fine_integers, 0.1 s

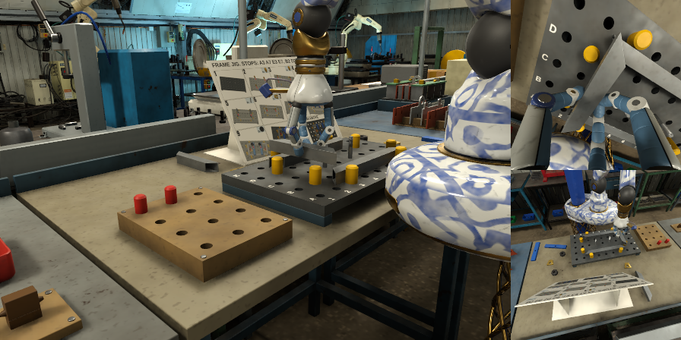R 336 -171 97, 1 3 -100, -71 -70 -3, 15, tips 0 -26 146, 7 9 141, -5 8 143. Base. Camera 432 638 298, 2 -96 -29, -100 -1 -2
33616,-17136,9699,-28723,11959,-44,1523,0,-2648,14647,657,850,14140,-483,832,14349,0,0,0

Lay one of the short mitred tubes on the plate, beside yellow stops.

33624,-17129,9274,-28664,11979,-138,43,100,-138,13447,-491,-345,13146,421,-1364,13147,1,-2,3
